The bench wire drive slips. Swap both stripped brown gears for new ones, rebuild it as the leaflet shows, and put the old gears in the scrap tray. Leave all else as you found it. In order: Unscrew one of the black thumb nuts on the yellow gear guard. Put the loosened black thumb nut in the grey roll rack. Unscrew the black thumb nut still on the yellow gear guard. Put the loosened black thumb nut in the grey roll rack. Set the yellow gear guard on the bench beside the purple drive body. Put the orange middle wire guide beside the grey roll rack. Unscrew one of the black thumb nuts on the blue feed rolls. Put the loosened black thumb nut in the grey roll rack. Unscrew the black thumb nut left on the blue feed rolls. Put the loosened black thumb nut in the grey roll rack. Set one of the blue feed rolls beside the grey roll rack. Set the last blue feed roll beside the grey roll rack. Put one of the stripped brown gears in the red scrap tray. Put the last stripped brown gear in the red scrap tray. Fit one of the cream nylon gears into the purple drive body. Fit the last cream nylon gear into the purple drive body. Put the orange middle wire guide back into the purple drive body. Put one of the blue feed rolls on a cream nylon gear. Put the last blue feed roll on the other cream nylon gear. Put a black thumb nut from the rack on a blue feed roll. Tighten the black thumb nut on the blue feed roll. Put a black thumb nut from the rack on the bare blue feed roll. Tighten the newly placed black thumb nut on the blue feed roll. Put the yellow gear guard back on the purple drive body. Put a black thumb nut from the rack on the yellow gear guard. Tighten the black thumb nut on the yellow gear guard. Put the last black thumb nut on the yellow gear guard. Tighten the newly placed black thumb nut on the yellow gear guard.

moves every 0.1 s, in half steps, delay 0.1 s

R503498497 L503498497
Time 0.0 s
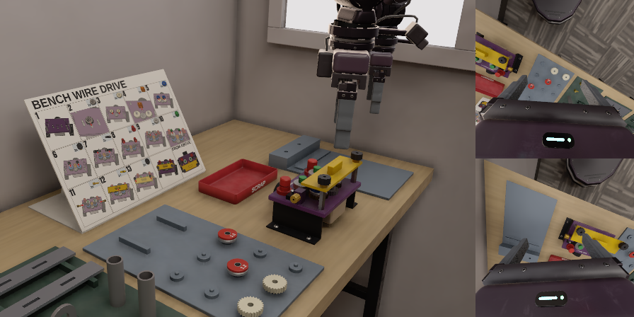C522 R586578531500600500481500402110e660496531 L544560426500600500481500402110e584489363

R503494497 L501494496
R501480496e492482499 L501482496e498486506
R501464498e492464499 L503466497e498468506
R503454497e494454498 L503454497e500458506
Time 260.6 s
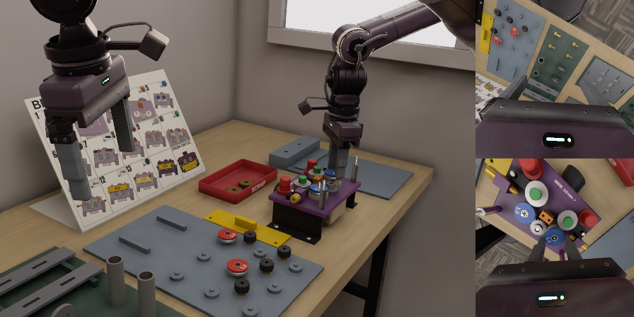C522 R563612507500600500485500599038e628507503 L464562388511599509477511403110e501477321

R501508498
R501506498
R501502498
hold
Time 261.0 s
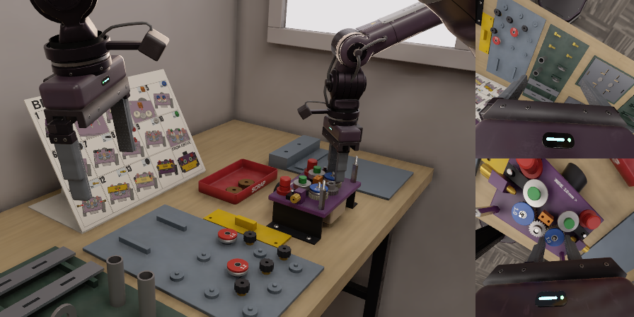C522 R563614507500600500484500599038e627508503 L464562388511599509477511403110e501477321

hold
R501498498502500501514
R501498498502500501505
hold
hold
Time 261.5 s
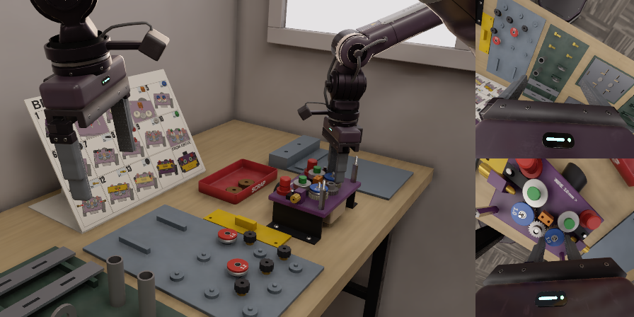C522 R563614507500600501484499599038e627508503 L464562388511599509477511403110e501477321

hold
hold
R503496497
R503488497
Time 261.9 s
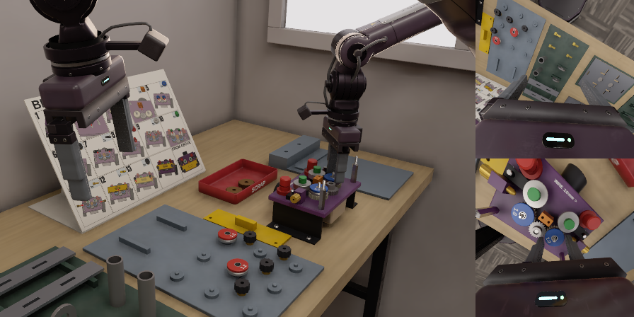C522 R562614507500600501484499599043e627508503 L464562388511599509477511403110e501477321

R503476499
R503468499
R501468498
R501480498
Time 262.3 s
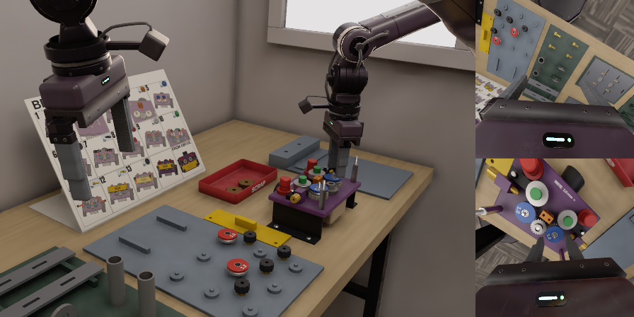C522 R563610507500600501484499599043e629506503 L464562388511599509477511403110e501477321

hold
hold
hold
hold
R497486490500502500497
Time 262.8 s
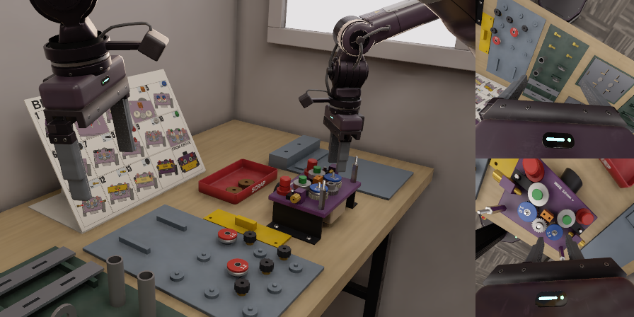C522 R563608507500600501484499599043e630505503 L464562388511599509477511403110e501477322

R490472477500506500497
R471466448500514500500
R453470419500522500500e446482496
R439482398500530500497
